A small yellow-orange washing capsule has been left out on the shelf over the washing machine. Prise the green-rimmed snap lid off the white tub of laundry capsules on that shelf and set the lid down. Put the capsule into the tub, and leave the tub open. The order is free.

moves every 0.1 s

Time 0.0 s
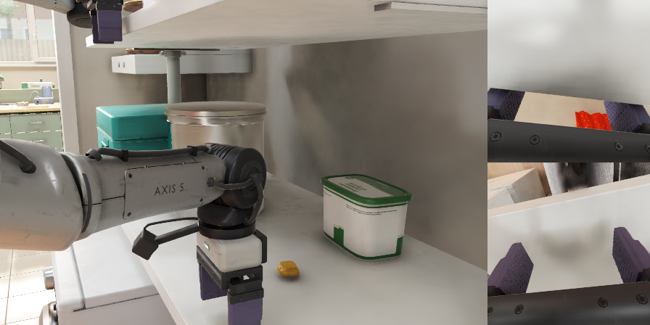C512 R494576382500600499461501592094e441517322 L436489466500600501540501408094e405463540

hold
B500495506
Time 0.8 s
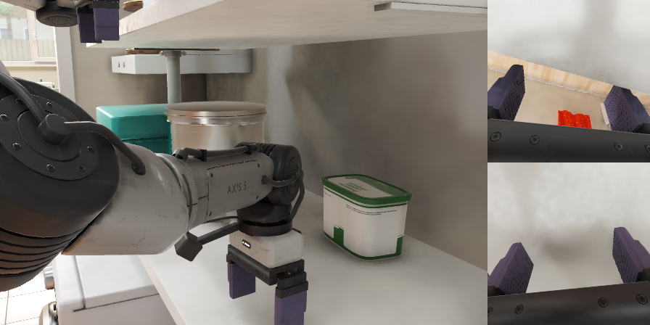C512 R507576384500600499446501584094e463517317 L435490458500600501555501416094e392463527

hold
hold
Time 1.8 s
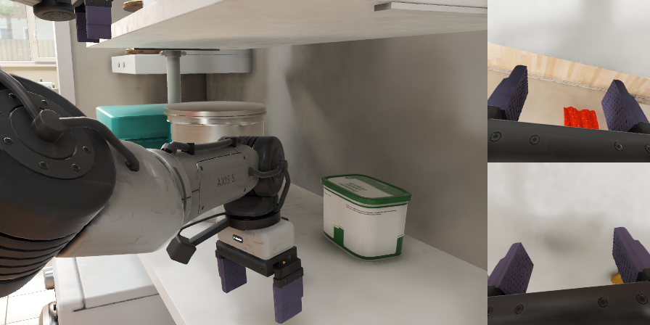C512 R505573386511599506433503574094e464516313 L432489457499600498547498412082e391460527

R497484501509477486500 L494497492495514501460
R497483502510475486500 L493498492495515500460
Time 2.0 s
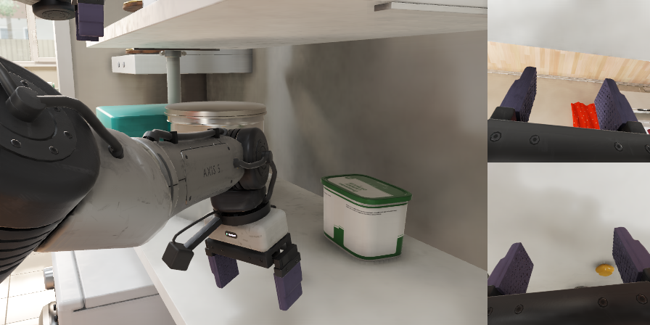C512 R504570387519597515421506561094e463513308 L431488455498600494537495407064e390459527

R498480501510474486500 L493498491494515500460
R497478501510474486500 L494499492494515500462
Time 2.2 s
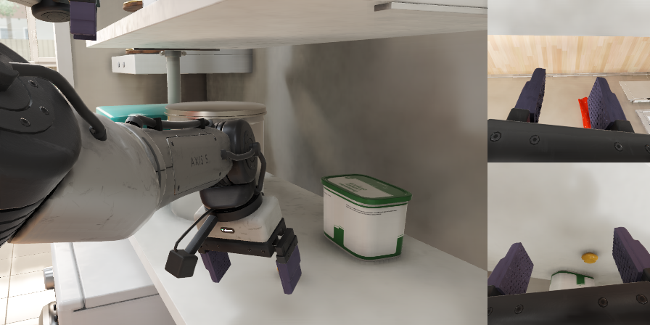C512 R504565387525593527411511545094e463510302 L429488453497599490526491404046e390460527

R496477501510474486500 L494500492495515499500
R495477500510474486500 L494501492496515499500
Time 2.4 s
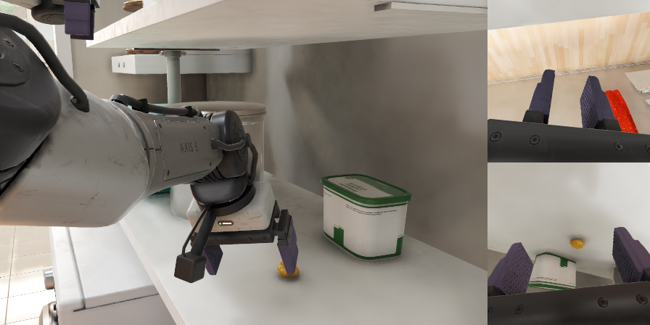C512 R503560387529588538406519528094e463505296 L428488452497599487515487402028e390462527

R494475498510474486500 L495501492496515498500
R492473496509474486500 L497502491495515498500
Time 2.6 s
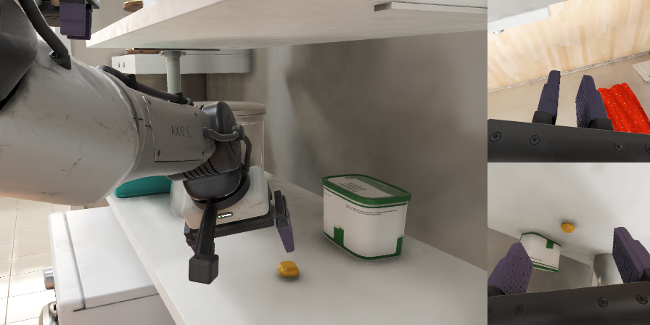C512 R501554387529581550405528510094e464499290 L427488450496599484503484401022e390463527

R489471496509475485500 L497503491496515498500
R487469496510475485500 L497503492496516497500
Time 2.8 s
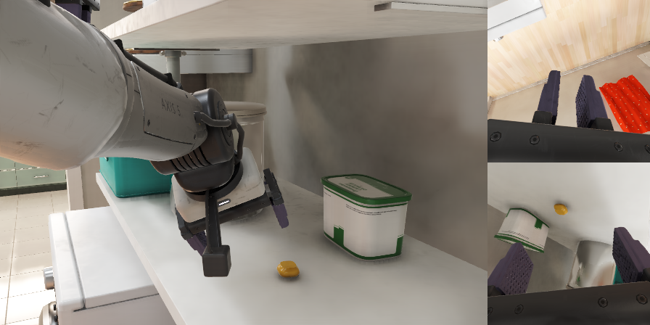C512 R499548386528574561408539495094e465491285 L426489448496598481491481402022e390464526

R486468494510475484500 L498504492496516497500
R486467492510475484500 L499505492497515497500
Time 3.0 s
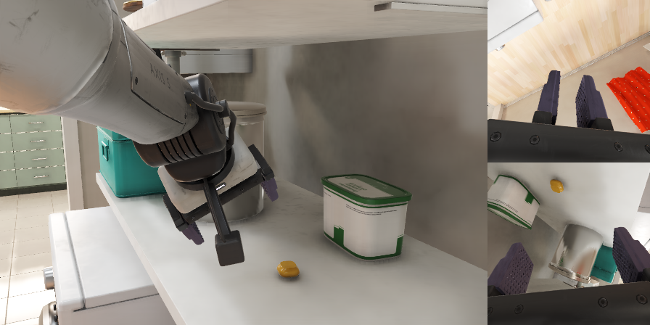C512 R495540385524566571416551481094e465483281 L425490446496598479479478405022e390466526

R483465491511475483500 L500505493497515496500
R482465491511477483500 L500505494497514496500
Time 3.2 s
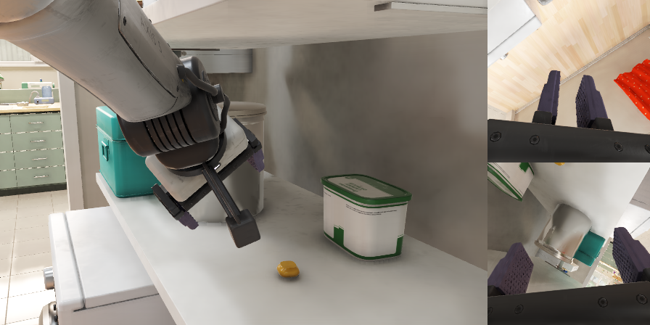C512 R492533383518558580428563471094e466473277 L425491445496597477468477408022e390467525

R484472493509482487500 L500505495498511496500
R488479494507488490500 L501504495499509497500
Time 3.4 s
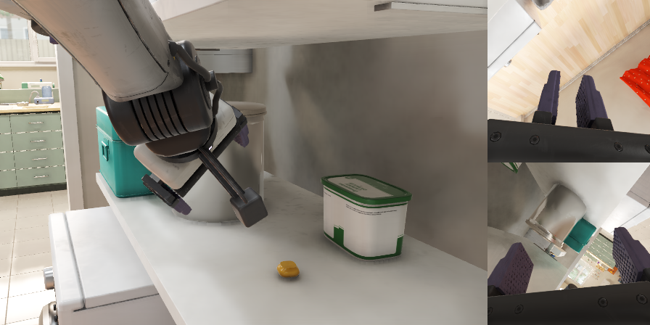C512 R489527382513551585438571467094e467464275 L425492444497597476460477411022e391469525

R490481495506490491500 L501503496499507498500
R489482494506489492500 L500503496499507498500
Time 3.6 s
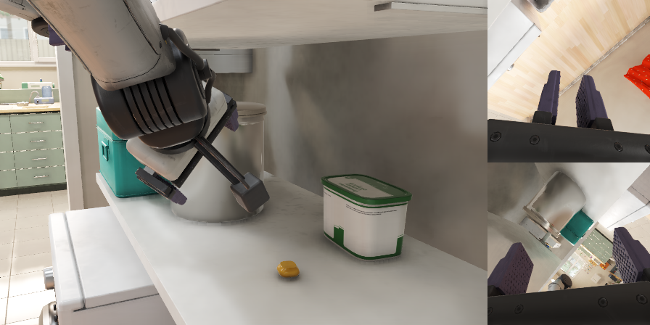C512 R486523380510547588446577466094e466460274 L425493443497597475455477414022e391470525

R486474491508486489500 L501505496498509496500
R479466487511482485500 L502506494498512495500
